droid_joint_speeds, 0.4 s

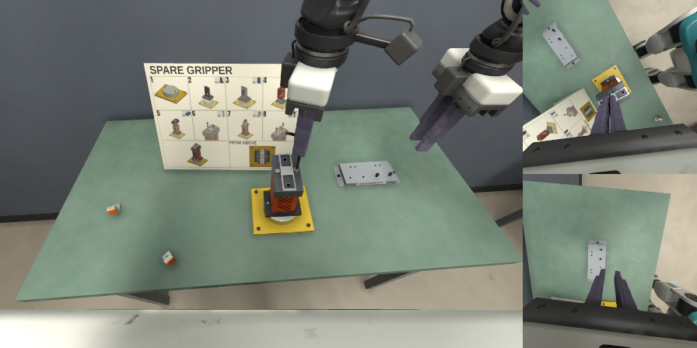R joints 102 60 -97 93 -84 93 -57, 481 -351 1011, 0 0 -100, -100 0 0, 22. L joints 131 -8 -123 80 -39 68 136, 419 -73 1057, 0 0 -100, -94 33 0, 4. Torso joints 397. Base. Head 0 54. Camera 143 0 1356, 58 0 -81, 0 -100 0

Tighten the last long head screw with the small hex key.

[0.00, 0.00, 0.00, 0.00, 0.00, 0.00, 0.00, 0.83, -0.18, 0.10, 0.21, 0.00, -0.29, 0.12, -1.09, 1.00, 0.000, 0.000, 0.000, 0.000, 0.00, 0.00]
